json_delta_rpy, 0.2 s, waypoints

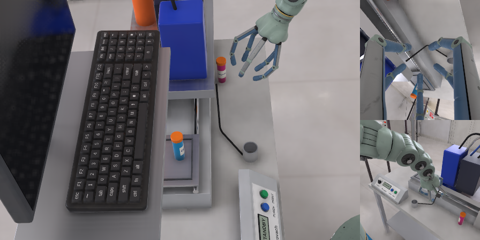R 174 -538 226, 38 -27 -88, 61 79 2, 65, tips 0 -39 191, 37 -12 192, 23 31 192, -23 31 191, -37 -12 191. Camera 1037 238 1381, -39 -51 -76, -72 68 -9

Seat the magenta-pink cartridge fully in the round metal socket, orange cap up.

{"arm": {"position": {"x": -38.5, "y": -35.6, "z": -14.4}, "rotation": {"roll": 0.2, "pitch": -3.9, "yaw": -7.2}, "thumb": {"thumb_x": 0.0, "thumb_y": -0.2, "thumb_z": 0.4}, "index": {"index_x": 0.1, "index_y": 0.2, "index_z": 0.5}, "middle": {"middle_x": 0.1, "middle_y": 0.1, "middle_z": 0.0}, "ring": {"ring_x": 0.3, "ring_y": -0.1, "ring_z": 0.3}, "little": {"little_x": 0.0, "little_y": -0.3, "little_z": 0.0}}}
